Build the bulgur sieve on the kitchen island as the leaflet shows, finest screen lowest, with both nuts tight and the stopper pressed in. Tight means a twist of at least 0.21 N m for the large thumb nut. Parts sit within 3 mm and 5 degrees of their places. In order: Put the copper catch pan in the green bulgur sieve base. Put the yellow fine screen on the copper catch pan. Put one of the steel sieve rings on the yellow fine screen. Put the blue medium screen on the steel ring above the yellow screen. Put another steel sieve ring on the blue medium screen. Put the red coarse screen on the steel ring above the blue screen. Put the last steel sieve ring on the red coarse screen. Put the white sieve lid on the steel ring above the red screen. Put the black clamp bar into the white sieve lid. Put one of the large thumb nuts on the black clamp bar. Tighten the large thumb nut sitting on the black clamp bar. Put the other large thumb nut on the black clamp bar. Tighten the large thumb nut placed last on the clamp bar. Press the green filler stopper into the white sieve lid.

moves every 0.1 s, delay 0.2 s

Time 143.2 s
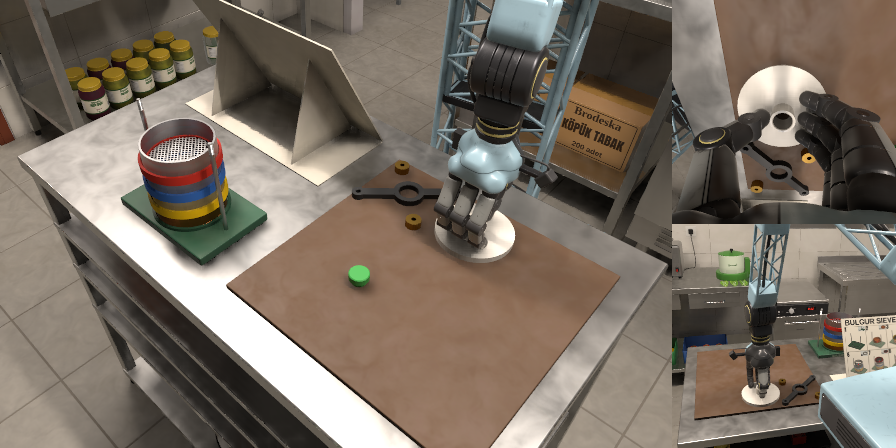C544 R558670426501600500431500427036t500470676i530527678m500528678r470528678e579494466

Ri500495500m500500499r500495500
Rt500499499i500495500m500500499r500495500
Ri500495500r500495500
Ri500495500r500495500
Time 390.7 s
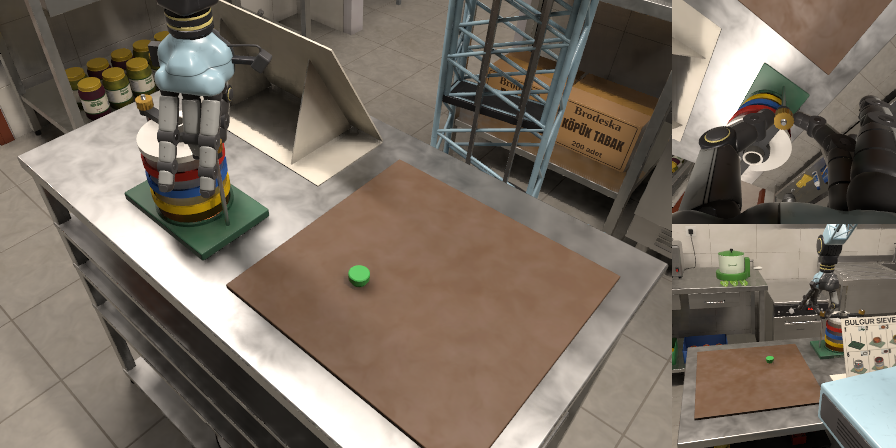C544 R453631430501600500474500403022t500476676i530604673m500521678r470605672e519494497

R501499499501543500500i500501499
R500499499501541500500i500497502
R500500500500538500500i500494503
R500500500500533500500i500496502
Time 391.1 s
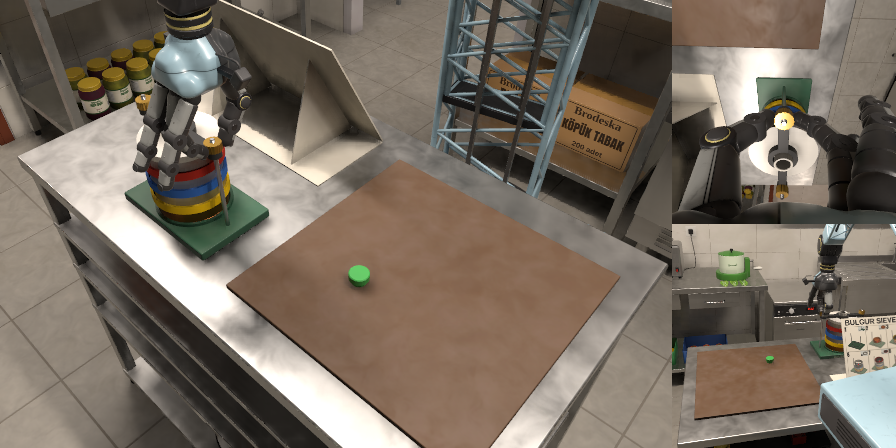C544 R453631430501600500424501434021t500477676i530604672m500521678r470605672e524494492

R500499500500528500500
R500500500500521500500i500498501
R501499500500515500500
R501499500500508500500
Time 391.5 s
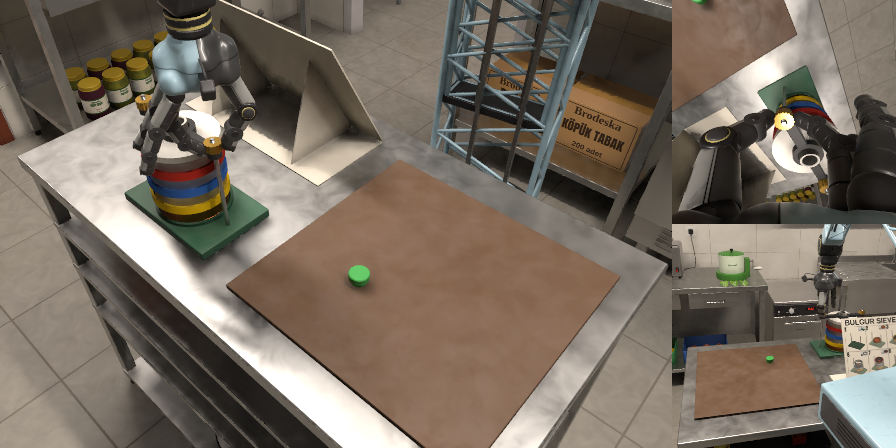C544 R453631430501600500403501476021t500477676i530600674m500521677r470605672e528495487

Rt500512496m500482494
Rt500513495i500499500m500480492
hold
Ri500499500
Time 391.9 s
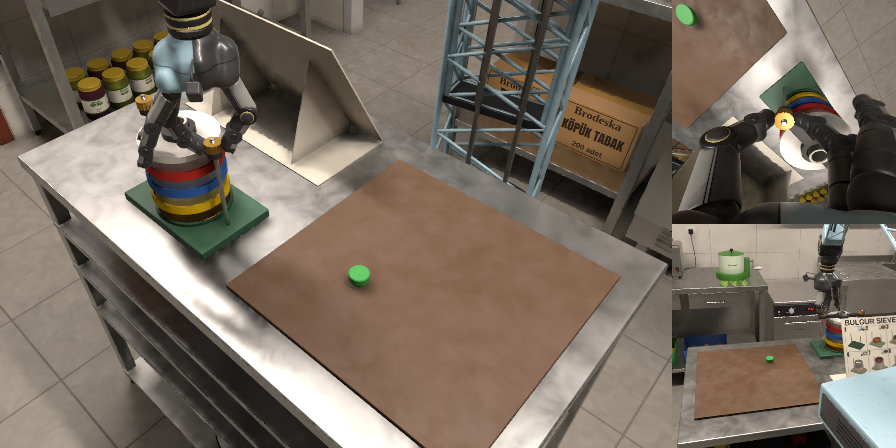C544 R454631430501600499400501491021t500477676i530598676m500521678r470605672e529495486

Rt500507497m500489496r500502499
Rt500501500i500501500m500499500r500501500
Rt500499500i500501500m500501500
Rt500499500
R500500500t500499500
Rt500499500m500500499
Rt500496500i500501499m500502500r500502499
R500500500m500503500
hold
Ri500509496m500501500r500506496
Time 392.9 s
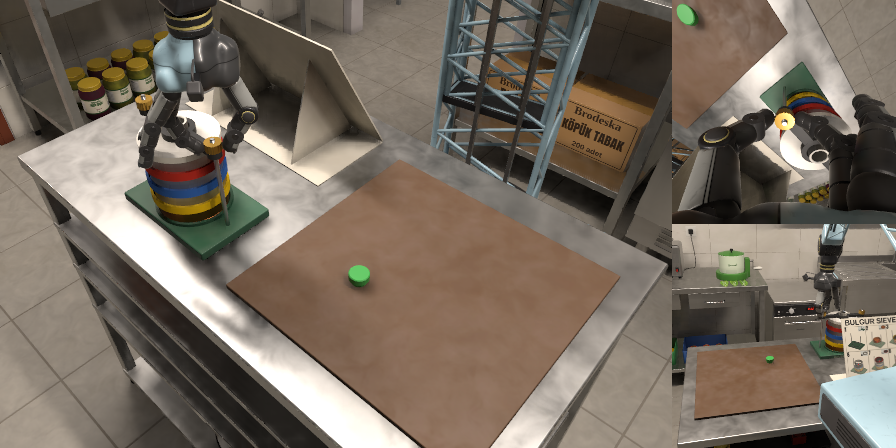C544 R454631430501600499400501490027t500474676i530597676m500525678r470605672e529495486

R500500500500493500500i500515491r500510493
R500500500500479500500i500516490
R500500500500466500500i500513491r500507495
R499499501500460500500i500513490r500506495
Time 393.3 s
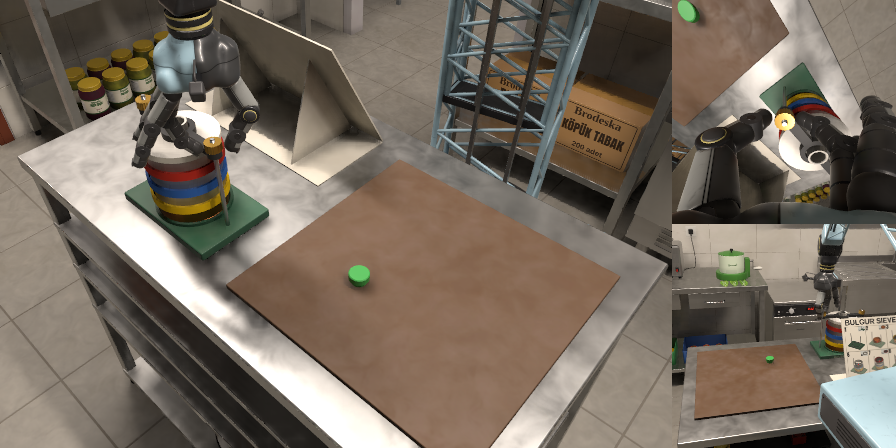C544 R454631430501600500401501484032t500472676i530608670m500526678r470613667e529495486

R499499501500460500500r500505496
R500500500500460500500i500506495r500505496
R500501500500460500500r500505496
R500500500500460500500r500505495
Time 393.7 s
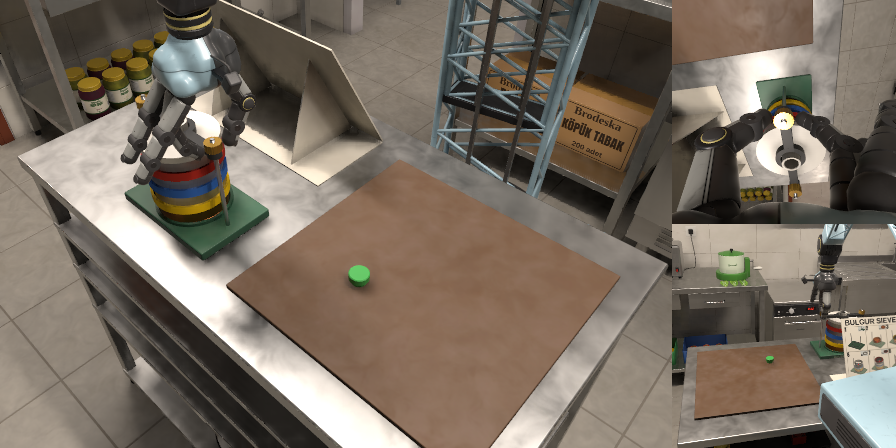C544 R453631430501600500424501435032t500472676i530622659m500526678r470618663e524494491

R500500501500460500500r500504496
R500500501499460500500r500504496
R500500501499463500500r500503497
R500500500500469500500
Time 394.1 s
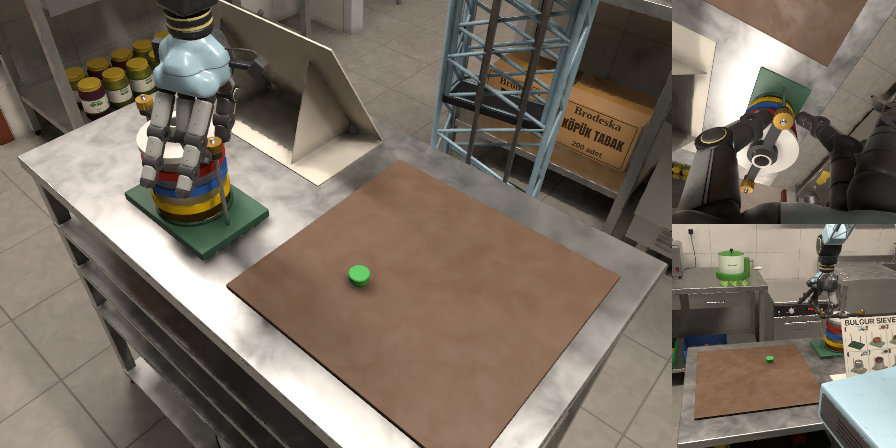C544 R453631430500600500470501405032t500472676i530625657m500526678r470620661e519494496

R500500500500479500500
R500500500500490500500r500503497
Rr500503497
Rr500506494
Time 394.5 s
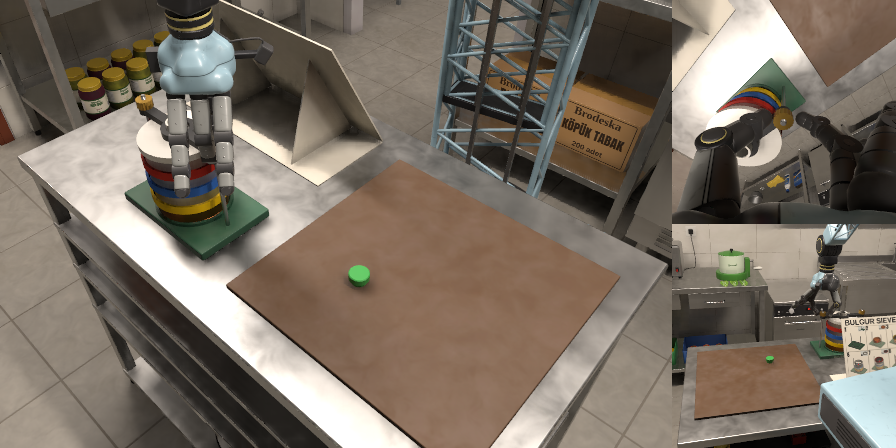C544 R453631430500600500509500400032t500472676i530625657m500526678r470619662e515494500

hold
Rt500502500m500499500
R500500500t500505500m500495500
Rt500505500
Rt500505500m500495500
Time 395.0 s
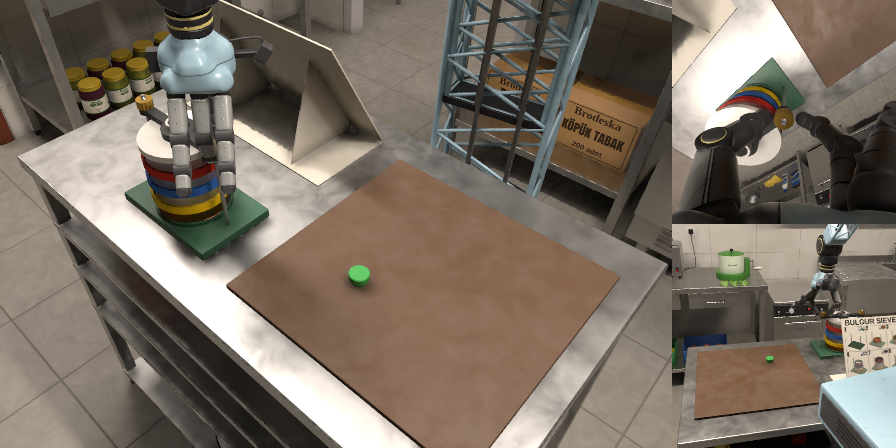C544 R453631430500600500509500400032t500472676i530625657m500526678r470619662e515494500

Rt500502499m500498499
Rt500507498i500498502m500490497r500504497
Rt500511496i500494505m500483494r500499500
Rt500514495i500491508m500480492r500495504
Rt500514495i500492507m500480492r500492506
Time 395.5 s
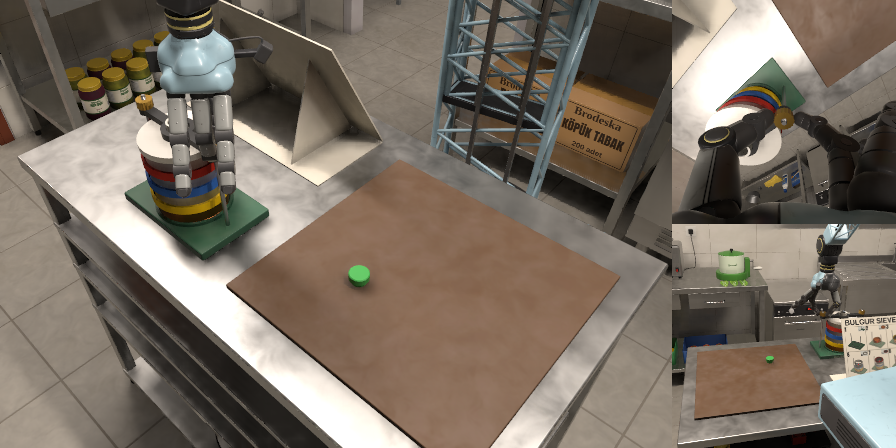C544 R453631430500600500509500400024t500475676i530624657m500523678r470619662e515494500

Ri500492506r500492506
Ri500492506r500492505
Rt500510497i500494504m500486496r500492505
Rt500506498m500492497r500492505
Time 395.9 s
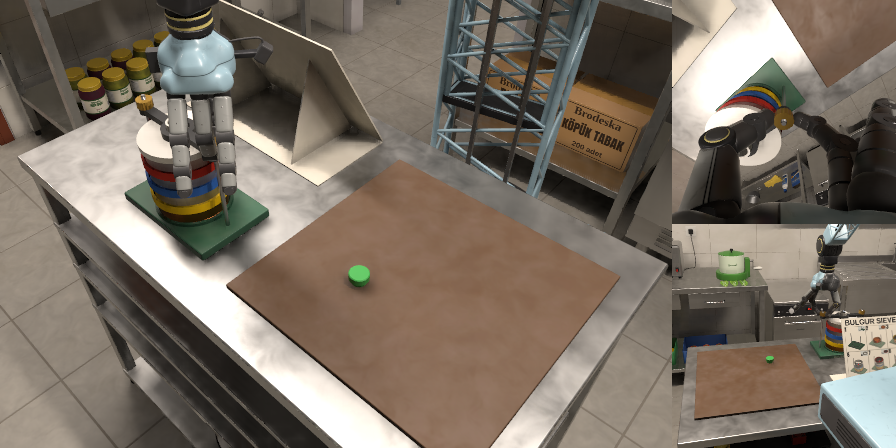C544 R453631430500600500509500400022t500476676i530614666m500521677r470613666e515494500

Ri500499500r500492505
R500500500500504500500i500497502m500491497r500493504
R500500500500513500500i500495503
R500499500500523500500
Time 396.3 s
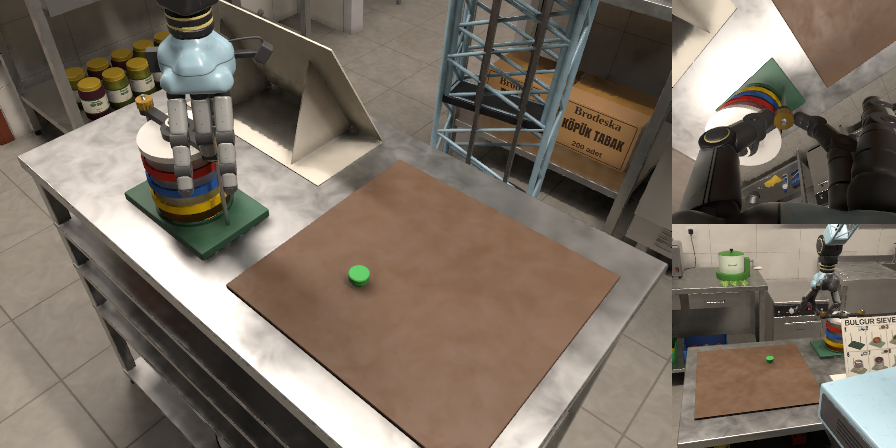C544 R453631430500600500509500400023t500476676i530608670m500522678r470603672e515494500

R500499500500532500500t500507498i500498501m500490497r500498501
R500499500500538500500t500509497i500498501m500488496
R500500500500542500500t500510497m500485495
R500500500500543500500t500511496i500498501m500484494r500499500
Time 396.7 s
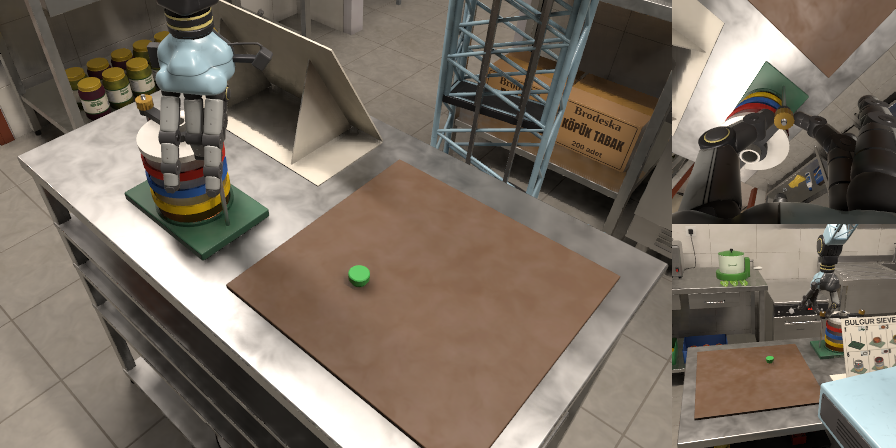C544 R453631430500600500481500402023t500476676i530603673m500522678r470599675e518494498

R500499500501543500500t500513496i500498501m500482494
R500499500501542500500t500514495m500480492r500499500
R500499500500540500500i500498501r500497501
R500499500500535500500
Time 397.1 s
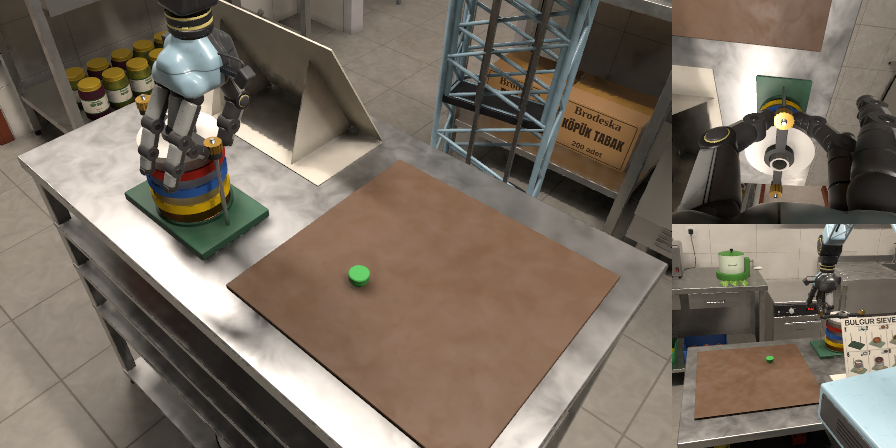C544 R453631430501600500429500429022t500476676i530602674m500522678r470597675e523494492

R500499500500530500500
R500499499500524500500
R500499500500518500500
R500499500500512500500
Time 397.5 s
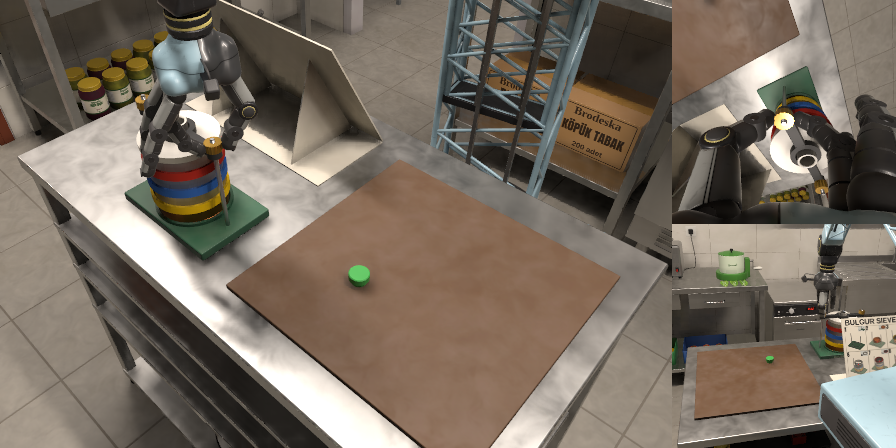C544 R453631430501600500404501472022t500476676i530600674m500521677r470595676e527495488

Rt500512496i500498500m500483494
Rt500508498i500498501m500489497r500499500
Rt500506498i500498501m500492497
Ri500496501
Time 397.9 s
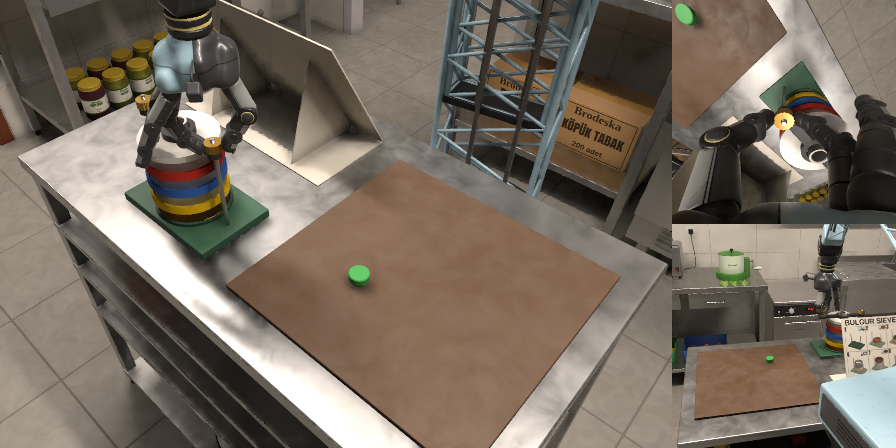C544 R453631430501600500400501491022t500476676i530599675m500521678r470595676e529495486

Rt500505498i500498501m500493498
Rt500502499i500501500m500497499
Rt500499500i500503499m500500501
Rm500501500
Rt500499500
Rt500499500m500501500
Rt500497500m500502500
Rt500497500m500503500
Ri500504498m500502500r500504498
Ri500515491r500515492
R500500500500498500500i500516490r500522488
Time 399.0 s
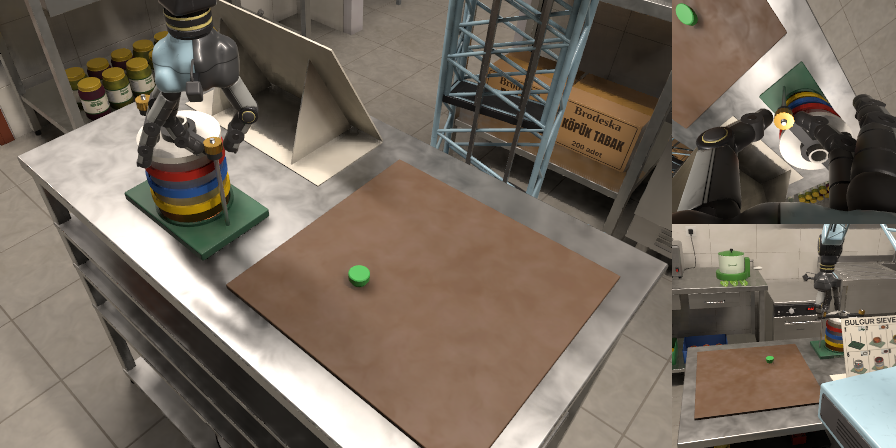C544 R453631430501600500400501491030t500472676i530598675m500525678r470594676e529495486

R500500500500486500500i500516489r500521488
R500500500500471500500i500514490r500513491
R500499500500462500500i500510492r500509492
R500499500500460500500i500506495r500506494
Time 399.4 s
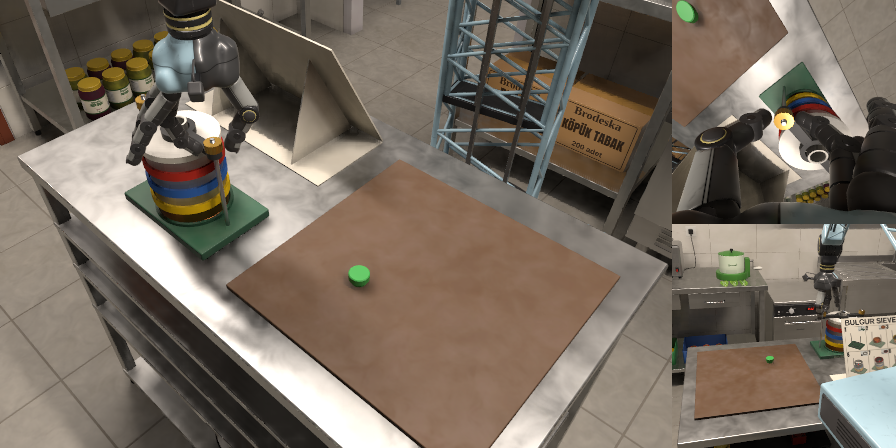C544 R454631430501600500401501484032t500471676i530613666m500526678r470614665e528495487

R500500500500460500500i500503497r500505496
R500500501500460500500r500503498
R500500500500460500500
R500500500500460500500
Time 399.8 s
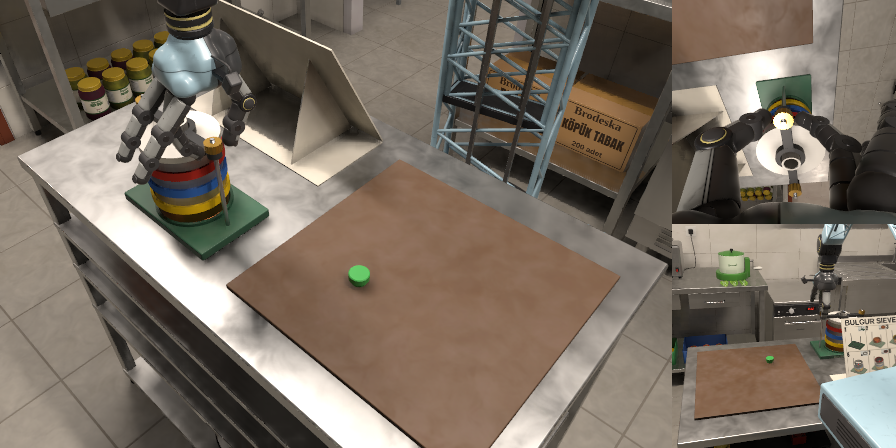C544 R453631430500600500424500435032t500471676i530623658m500526678r470623658e524494492

R500501500500461499500
R500500501500461499500
R500500501499466500500
R500499501499473500500
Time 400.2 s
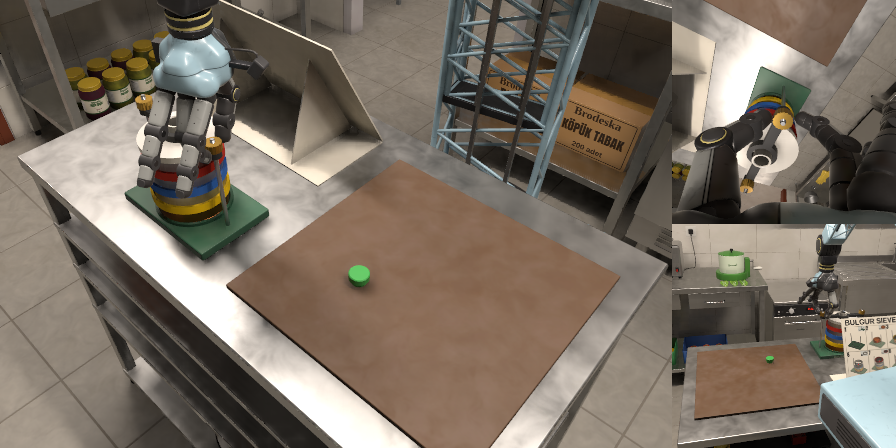C544 R453631430500600501470501405032t500471676i530624657m500526678r470625657e519494497

R500500500500484500500
hold
hold
hold
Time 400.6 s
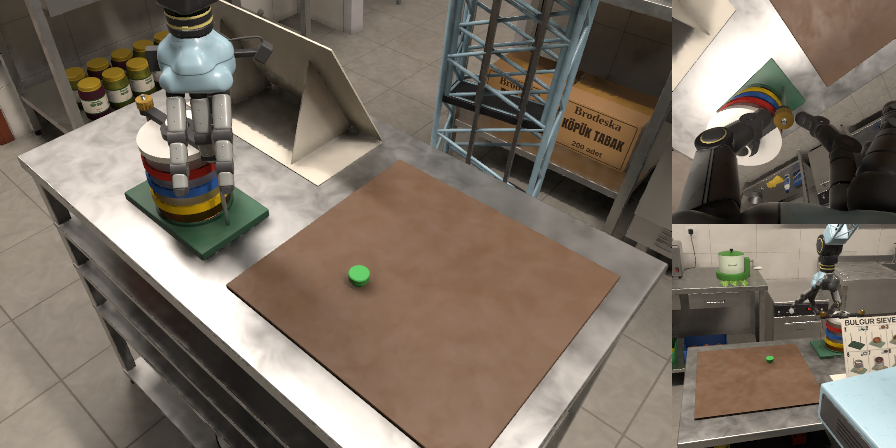C544 R453631430500600500509500400032t500471676i530624657m500526678r470625657e515494501

hold
Rt500504500m500496500
Rt500506500m500495500
Rm500495500
Rt500506500m500494500
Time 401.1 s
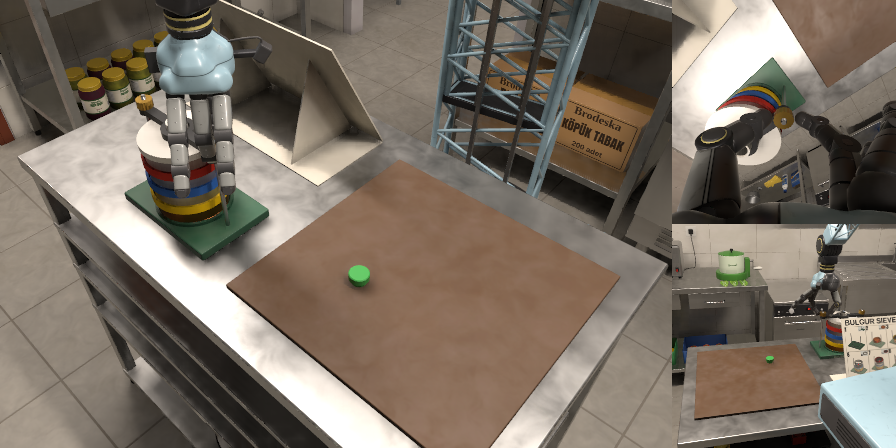C544 R453631430500600500509500400029t500472676i530624657m500524678r470625657e515494500

Rt500503499m500496499
Rt500507497i500496504m500488495r500497503
Rt500512495i500493506m500481492r500493506
Rt500514494i500493506m500479491r500493506
Rt500512496i500492506m500482493r500492506
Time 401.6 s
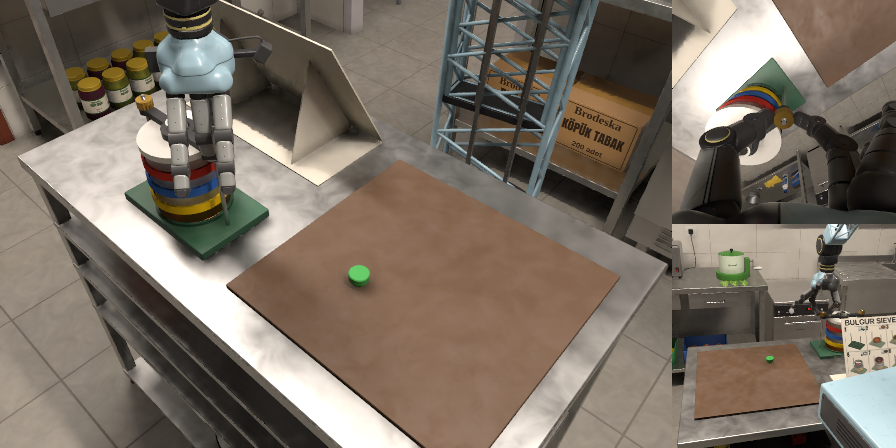C544 R453631430500600500509500400022t500476676i530623658m500521678r470623658e515494500

Rt500510496i500492506m500484494r500492506
Rt500506498i500492506m500490496r500492506
Rt500505498i500492505m500491497r500492505
Ri500492505r500492505
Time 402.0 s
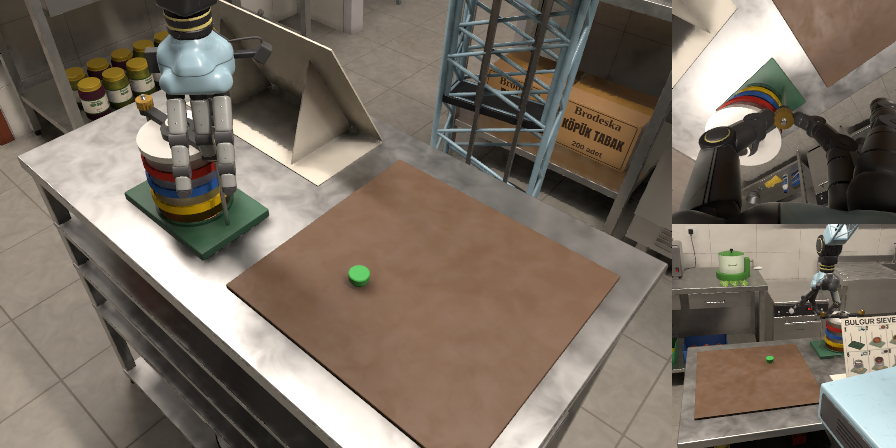C544 R453631430501600500509500400022t500476676i530613666m500521678r470614666e515494500

R500499500500501500500i500492505r500493504
R500499500500508500500i500492505r500492504
R500499500500518500500
R500499500500529500500t500507498m500490497r500494503
